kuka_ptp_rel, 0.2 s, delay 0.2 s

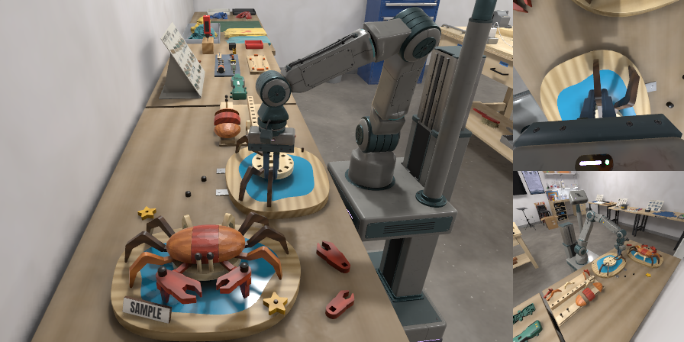R joints 93 -26 106 107 28 68 -73, 440 214 93, 0 0 -100, 97 -23 0, 10. Torso joints 393. Base. Camera 594 1050 593, -12 -86 -50, -99 14 0

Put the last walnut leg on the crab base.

PTP_REL {A1 0.26, A2 -0.12, A3 0.13, A4 -0.11, A5 0.07, A6 0.06, A7 -0.10}
GRIP(25.0)
